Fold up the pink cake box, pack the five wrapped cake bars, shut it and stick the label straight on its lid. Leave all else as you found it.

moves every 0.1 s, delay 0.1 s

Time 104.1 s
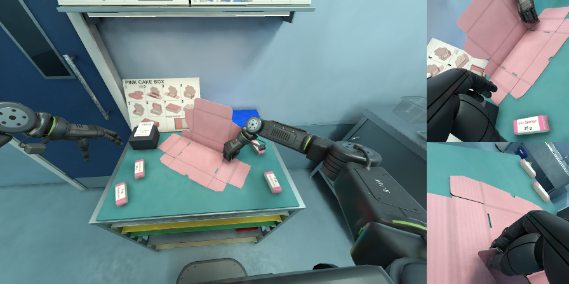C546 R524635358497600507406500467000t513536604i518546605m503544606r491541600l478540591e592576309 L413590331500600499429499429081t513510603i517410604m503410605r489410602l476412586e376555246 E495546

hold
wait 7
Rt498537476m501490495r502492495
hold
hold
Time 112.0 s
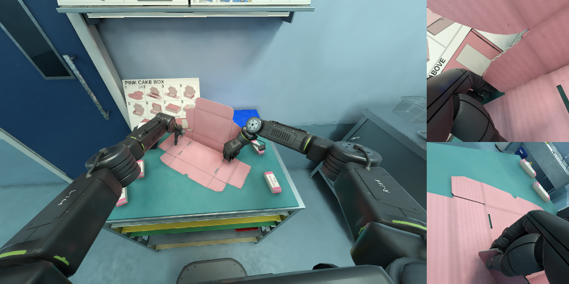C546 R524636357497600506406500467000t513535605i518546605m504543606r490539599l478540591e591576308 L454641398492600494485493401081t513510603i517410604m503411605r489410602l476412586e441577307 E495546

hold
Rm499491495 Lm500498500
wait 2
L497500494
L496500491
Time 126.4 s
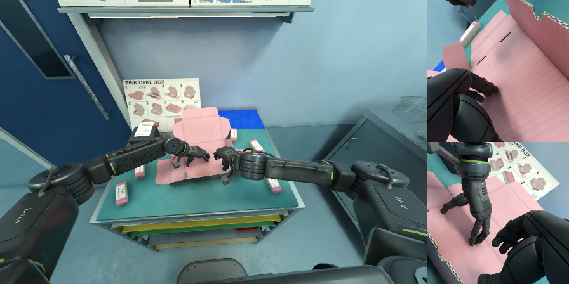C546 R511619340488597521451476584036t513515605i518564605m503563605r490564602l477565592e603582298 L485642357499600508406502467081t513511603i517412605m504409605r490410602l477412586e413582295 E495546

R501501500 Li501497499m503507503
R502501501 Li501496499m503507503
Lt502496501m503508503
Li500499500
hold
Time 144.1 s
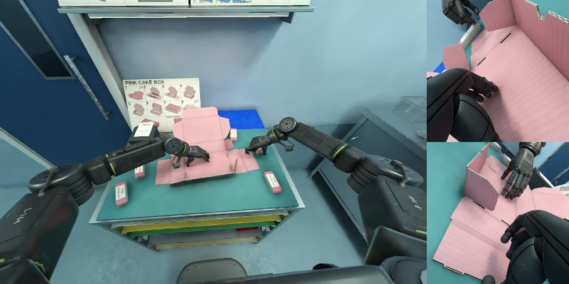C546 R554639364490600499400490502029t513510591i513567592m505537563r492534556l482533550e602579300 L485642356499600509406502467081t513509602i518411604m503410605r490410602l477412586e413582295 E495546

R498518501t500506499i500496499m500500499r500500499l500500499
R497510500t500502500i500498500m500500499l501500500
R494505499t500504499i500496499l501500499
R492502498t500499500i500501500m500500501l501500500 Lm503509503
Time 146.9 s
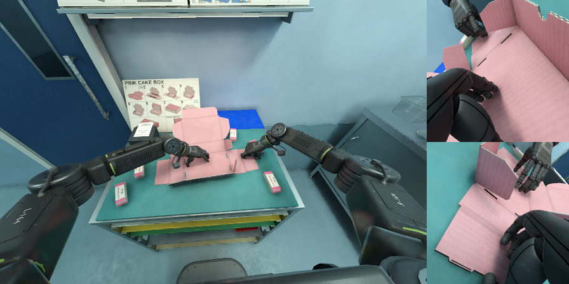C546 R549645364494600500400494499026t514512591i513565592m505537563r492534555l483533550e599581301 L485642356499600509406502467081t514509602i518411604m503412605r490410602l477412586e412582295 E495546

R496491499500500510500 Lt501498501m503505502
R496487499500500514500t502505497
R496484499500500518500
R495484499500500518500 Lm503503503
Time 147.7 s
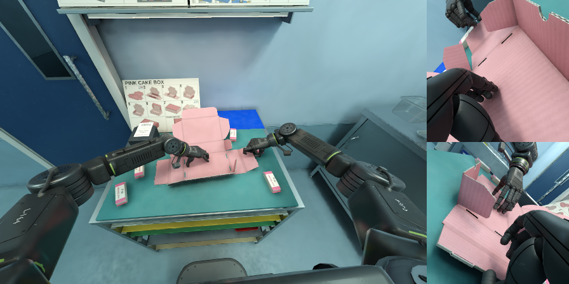C545 R548636364467595500405467499024t515514589i513565592m505537563r492534555l483533550e601584298 L484642357499600509406502467081t514509603i518411604m504412606r490410602l477412586e412582295 E495546

R479485496t501502499e503495501 Lm503501502
R475488496e501495502
R472491495t502501500 Lm503501502
R470496495t502499500 Lm503501502
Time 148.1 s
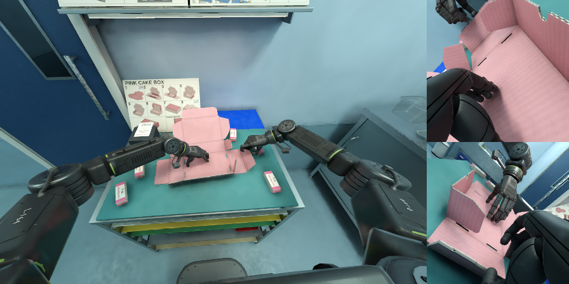C545 R543631363466594501406466499022t515516589i513565592m505537563r492534555l483533550e602582299 L484642357499600509406502467081t514508602i518411604m503412606r490410602l477412586e413582296 E495546

R469500495 Lm503501502
R469506495t502496501 Lm503501501
R470512494 Lm503501501
R473518494t501494502 Lm503501501
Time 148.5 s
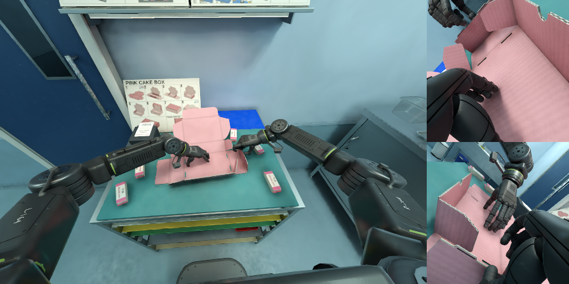C545 R533630362467594500406467499022t517517589i513565592m505537563r492534555l483533550e601583300 L485642357499600508406502467081t514508602i518411604m503411605r490410602l477412586e414582296 E495546

R476520495t501494502
R483516497 Lm503500502
R490509498t500498500
R500495500500500498500
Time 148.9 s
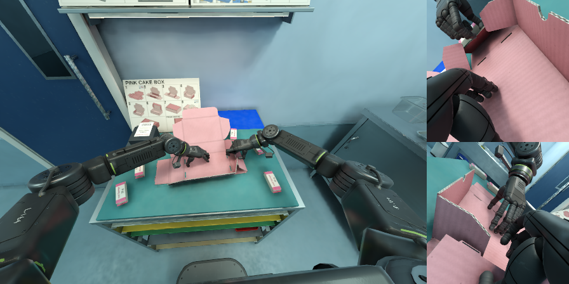C545 R527635360466594500406466499027t517511591i513565592m505537563r492534555l483533550e598586300 L485642357499600508406502467081t514508602i518411604m504411605r490410602l477412586e413582296 E495546

R509480502500500496500
R523468505500500493500e515475501 Lm502500502
R534463507500500491500t499501500e518470500
R531471506
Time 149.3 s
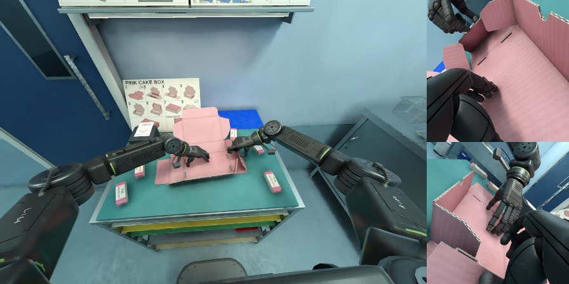C545 R531629361471596500404471499027t517511591i513565592m505537563r492534555l483533550e600583301 L485642356499600508406502467081t514508602i518411604m504411605r490410602l477412586e413582296 E495546

R520483504499500495500 Lt499499500
Rt497501500
Rt497501500
hold
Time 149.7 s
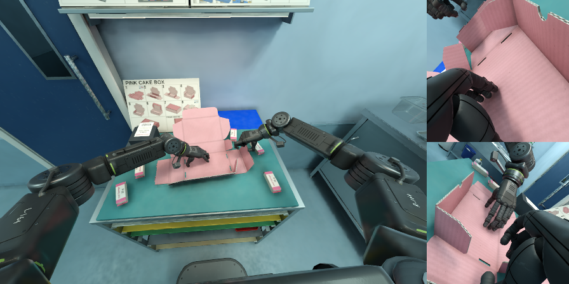C545 R537623362476597500403476499026t514512591i513565592m505537563r492534555l483533550e604577301 L485642356499600508406502467081t514508602i518411604m503411605r490410602l477412586e413582296 E495546

Lm502499501
hold
hold
hold
hold
hold
Lm503499502
hold
hold
hold
hold
hold
hold
hold
Lm502498501
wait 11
Lt499499501
hold
Lt499499500m502498500
hold
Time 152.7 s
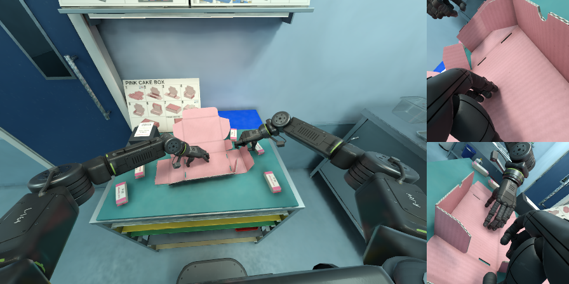C545 R538623362476597500403476499026t513513591i513565592m505537563r492534555l483533550e604577301 L485642356499600508406502467081t514507603i518411604m503411605r490410602l477412586e413582296 E495546

hold
Lt499499500
hold
Lm503498502
Li499500500
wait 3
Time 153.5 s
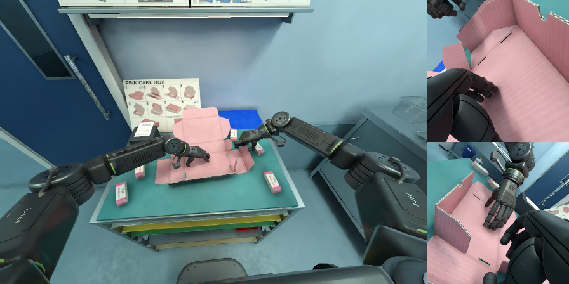C545 R538623362476597500403476499026t513513591i513565592m505537563r492534555l483533550e604577301 L485642356499600508406502467081t513508602i517411604m503410605r490410602l477412586e413582296 E495546

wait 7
Lt498499501
hold
Lt498499500m503497502
hold
hold
hold
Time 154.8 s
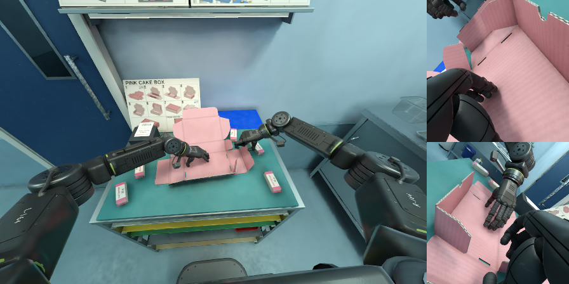C545 R538623362476597500403476499026t513513591i513565592m505537563r492534555l483533550e604577301 L485642357499600508406502467081t513507602i517411604m503410606r490410602l477412586e413582296 E495546

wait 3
Ri500501500 Lm503498500
Rt500500502i500502503m500500502r500500501
Rt501495509i500509510m499502515r500499508l500499503
Rt502486512i502517512m498518533r499506530l500498517
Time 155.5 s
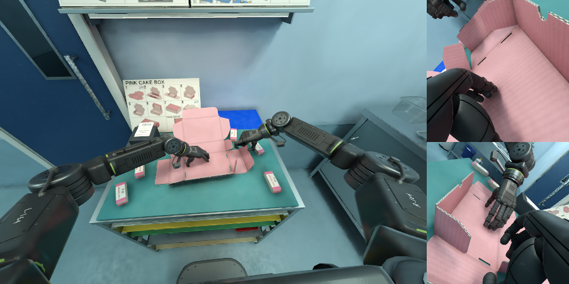C545 R537624362476597500403476499029t513511594i513569596m505536567r492533557l483533551e603577301 L485642356499600508406502467081t513507602i517411604m504410605r490410602l477412586e413582296 E495546

Rt500480510i503517509m498538538r497532544l498514536 Lm502498501
Rt500483505i504513503m499545527r498553536l494544536
Rt499491501i503505500r499543518l494550520
Rt499496499i502502499m500519500r500528501l495540499
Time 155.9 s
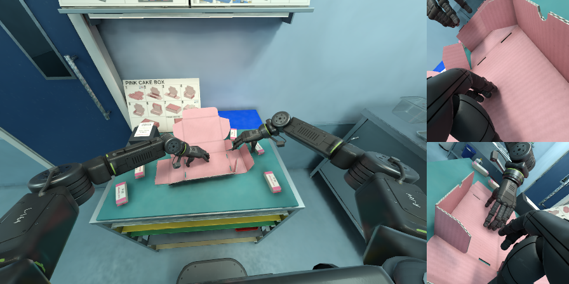C545 R538623362476597500403476499078t514492604i516588605m503576606r489572603l479559592e604577301 L485642356499600508406501467081t513507602i517411604m503410605r490410602l477412586e413582296 E495546

Rm500509499r500512498l500516495
Rl500508496
Li501500500
hold
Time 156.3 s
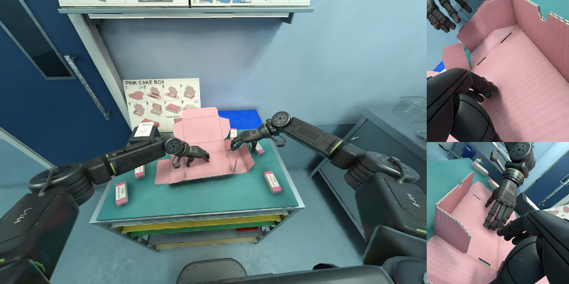C545 R538623362476597500403476499081t513489603i518586605m503589606r489590602l477587586e604577301 L485642356499600508406501467081t513507602i517411604m503410605r490410602l477412586e413582296 E495546

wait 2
Lm503498502
hold
L498502499498501502500
L493478500496500500500
R499492500 L485454502494499497500t499488503i500504501m501505500r500505500l500503502e485478500
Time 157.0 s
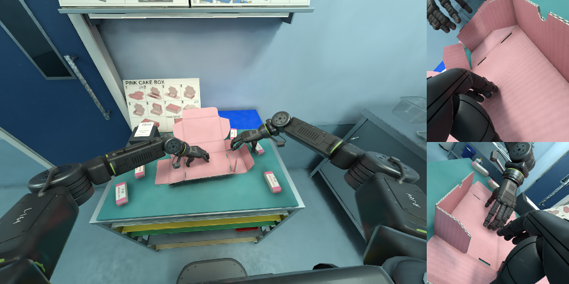C545 R538623362476597500403476499081t513489603i518586605m503589606r489590602l476588586e604577301 L485642356499600508406502467081t513507602i518411604m503409606r490410602l477412586e413582296 E495546

R494472498501501499500 L470435506492498491500t500489503i500510501m499512499r500510500l500507504e476474494
R482459493502502497500 L452434507489496485500t501491502i500512501m498513499r500512500l500509504e472478488
R461464488503503493500 L435446509486495479500i500508499m499510499r500511500l500509504
R443479485503504489500 L428461512484494476500i500501499m499505500r500505500l500502501
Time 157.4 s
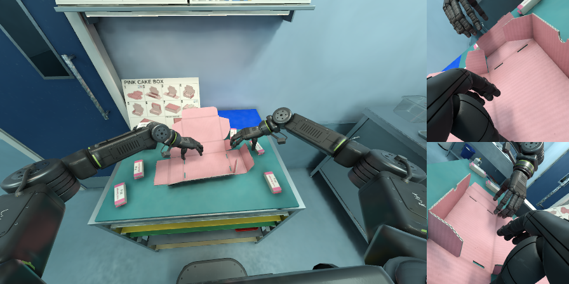C546 R536617361477597500403477500081t513489603i518586605m503589606r489590602l476588586e604573299 L477626356506600500407506465064t512497605i518422606m504419606r490419602l477419589e406575292 E495546

R430492484503505486500 L432477513485494477500i500502500m500504500r500503500l500503501
R429503485504505486500e465488528 L447487510488495481500t500491500i500506500m500503500
R438517486504505488500e464494525 L467494505t500502500i500501500m500501500l500499500
R453534487503504492500e468505518 Lt500497500i500502500m500502500r500501500l500501500
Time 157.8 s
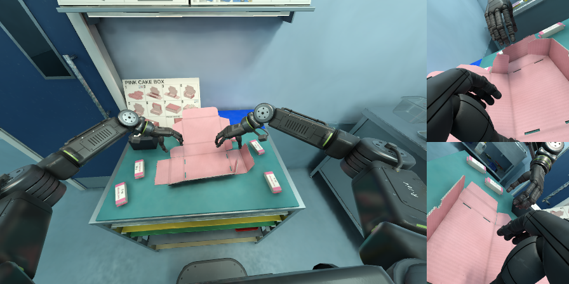C546 R515614357493600505400493505081t513489603i518586605m503589606r489590602l476588586e596568308 L456616360532594485413522456052t513492605i518428606m504426605r490425602l477424591e402576288 E495546

R472552491e475519509 L495498499t500503499i500498500m500501500l500501500
R487560494501501498500
R496558497 Li500499500
R500545498
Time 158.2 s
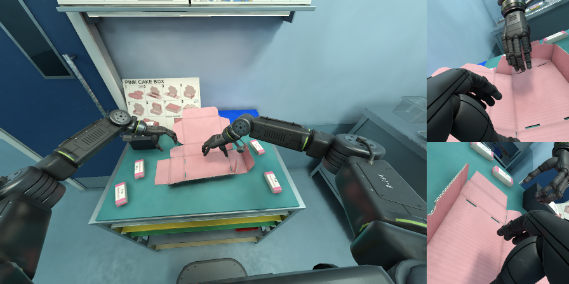C546 R506628354499600506400498507081t513489603i518586605m503589606r489590602l476588586e589574310 L454616360535592483414524455055t513494604i518426606m503427605r490426602l477425591e401576288 E495546

R501528498 Lt500501500
hold
hold
hold
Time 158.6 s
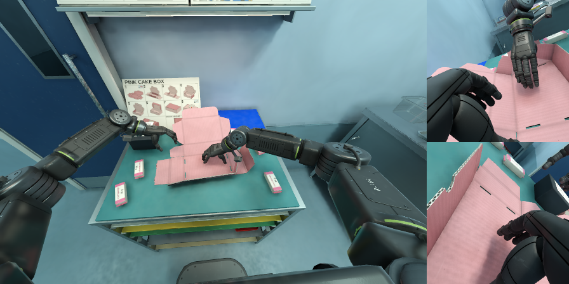C546 R506637354499600507400498507081t513489603i518586605m503589606r489590602l476588586e588578309 L454616360534592483414524455056t513495604i518426606m503427605r490426602l477425591e401576288 E495546

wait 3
R500499499
hold
R500498498
hold
hold
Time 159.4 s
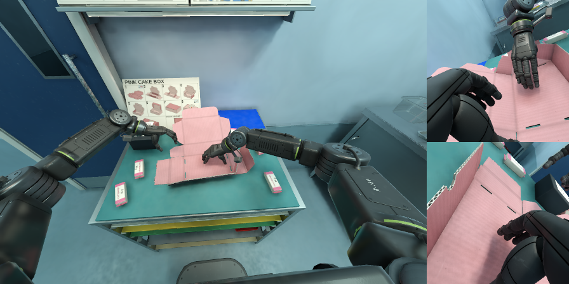C546 R505637354499600507400498507081t513489603i518587605m503589606r489590602l476588586e588578309 L454616360534592483414524455056t513495604i518426606m503427605r490426602l477425591e401576288 E495546

hold
hold
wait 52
R500507499 L500502504512501501500
R500514498 L499504510525502502500
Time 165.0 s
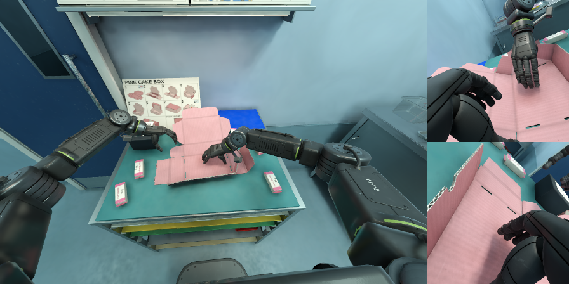C546 R505637354499600507400498507081t513489603i518588605m503589606r489590602l476588586e588578309 L454616361534592484414524455056t513495604i518426606m503427605r490426602l477425591e401576288 E495546

R500519498 L499507514535502503500e492511487
R500518498 L499508516539503504500
R500513498 L498510517540503504500
Rm500501500 L498517517539503504500
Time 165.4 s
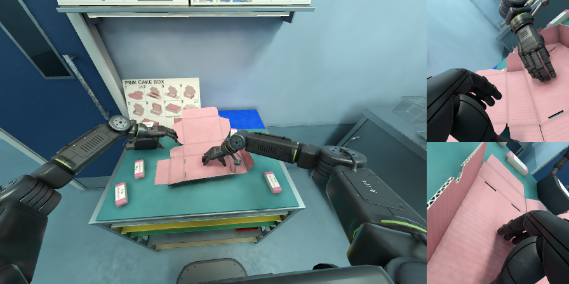C546 R505642354498600507400497507081t513489603i518588605m503589605r489590602l476588586e587580309 L453618367531594516412535468056t513495604i518426606m503427605r490426602l477425591e399579284 E495546

R501511499 L498534516534502503500
Rm501501501 L499550513527501503500
Rt501502501m502502501 L500550509517500502500
Ri500502499 L502540505e515522498
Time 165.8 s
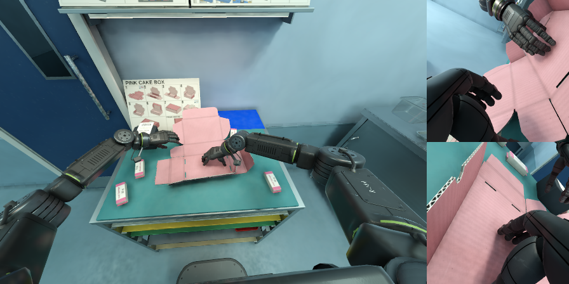C545 R505642355498600508400497508081t512488603i518588605m503588604r489590602l476588586e587581310 L453628373529583548410541485056t513495604i518426606m503427605r490426602l477425591e401589281 E495546

Rt501503501 L507523503504500501500e510511501
Ri500503499m501503502 L513511502e507504504
Rt501503501 L519504503
Rt501504501 L521499502t500497500i500502500m500503500r500503500l500503501
